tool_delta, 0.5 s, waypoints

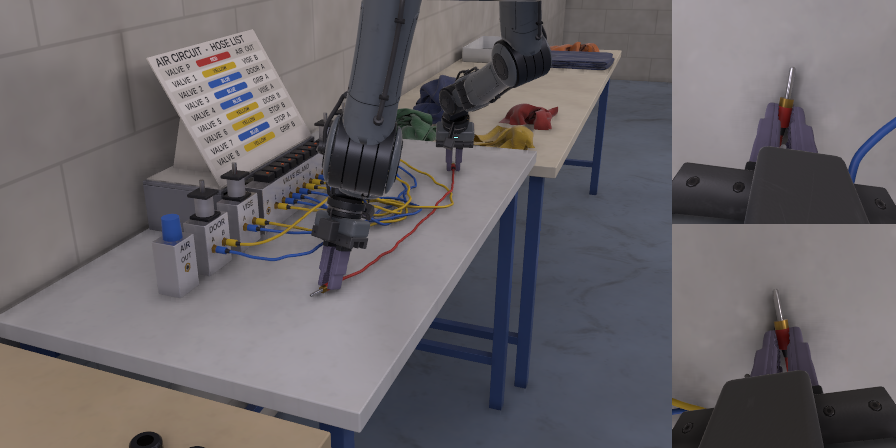R 292 608 1858, 4 94 34, 99 1 -13, 13. L -29 609 1201, -23 94 -25, -74 0 68, 13. Base. Camera 625, -1 38 92, 100 3 0

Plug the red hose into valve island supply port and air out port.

R493482441505500487487 L516502467496500510487 B500500500
